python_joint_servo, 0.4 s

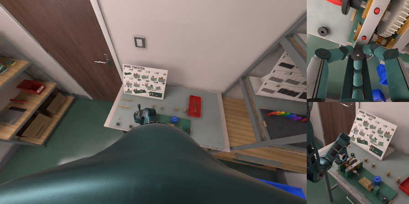R joints -10 -6 108 36 -85 117, 356 112 124, -1 0 -100, -26 -96 1, 22, tips 0 -19 151, 17 10 152, -17 10 152. Torso joints 841. Base. Camera 97 5 919, 50 3 -87, 7 -100 0
arm.servo_j([-0.167, -0.103, 1.894, 0.624, -1.481, 2.051])
arm.gripper.move(0.022)
arm.move_thumb(0.000, -0.019, 0.151)
arm.move_index(0.017, 0.010, 0.152)
arm.move_middle(-0.017, 0.010, 0.152)
torso.move(0.841)
base.move(0.000, 0.000, 0.000)

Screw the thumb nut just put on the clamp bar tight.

arm.servo_j([-0.307, -0.209, 1.993, 0.229, -1.119, 2.790])
arm.gripper.move(0.007)
arm.move_thumb(0.000, 0.003, 0.139)
arm.move_index(-0.013, -0.007, 0.131)
arm.move_middle(0.013, -0.007, 0.131)
